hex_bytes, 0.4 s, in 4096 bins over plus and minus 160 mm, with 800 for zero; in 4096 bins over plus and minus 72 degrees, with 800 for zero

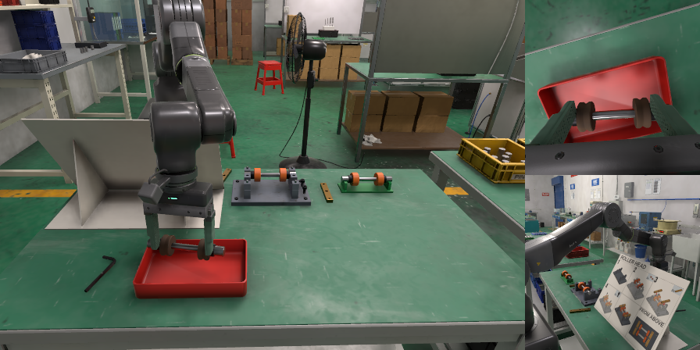R -141 404 494, -1 100 -9, -99 0 14, 92. Base. Camera 504, 1 46 89, 100 -2 0

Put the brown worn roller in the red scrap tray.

7A47A7976800800800421800800800
